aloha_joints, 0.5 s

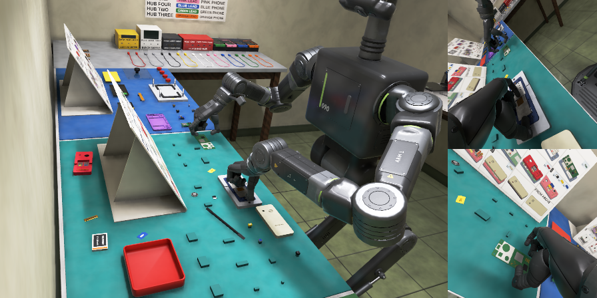R joints -15 44 16 135 39 -79 20, 341 -344 24, 0 0 -100, 100 3 0, 30, tips 16 16 107, 16 78 108, 6 44 74, -10 40 66, -22 39 59. L joints 69 37 -88 117 71 -51 -13, 346 5 9, 8 0 -100, 1 100 0, 29, tips 16 -16 107, 16 -78 107, 6 -43 70, -10 -41 63, -21 -40 57. Torso joints 280. Base. Camera 815 792 634, -39 -79 -47, -92 38 12
[1.204, 0.643, -1.534, 2.034, 1.241, -0.885, -0.235, 0.30, 0.016, -0.016, 0.107, 0.016, -0.078, 0.107, 0.006, -0.043, 0.070, -0.010, -0.041, 0.063, -0.021, -0.040, 0.057, -0.264, 0.774, 0.274, 2.354, 0.685, -1.375, 0.348, 0.31, 0.016, 0.016, 0.107, 0.016, 0.078, 0.108, 0.006, 0.044, 0.074, -0.010, 0.040, 0.066, -0.022, 0.039, 0.059, 0.280, 0.000, 0.000, 0.000]

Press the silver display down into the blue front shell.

[1.251, 0.662, -1.498, 2.076, 1.296, -0.928, -0.220, 0.30, 0.016, -0.016, 0.107, 0.016, -0.077, 0.107, 0.006, -0.043, 0.073, -0.010, -0.041, 0.065, -0.021, -0.040, 0.059, -0.264, 0.774, 0.274, 2.354, 0.685, -1.375, 0.348, 0.31, 0.016, 0.016, 0.107, 0.016, 0.078, 0.108, 0.006, 0.044, 0.075, -0.010, 0.040, 0.066, -0.021, 0.039, 0.060, 0.280, 0.000, 0.000, 0.000]
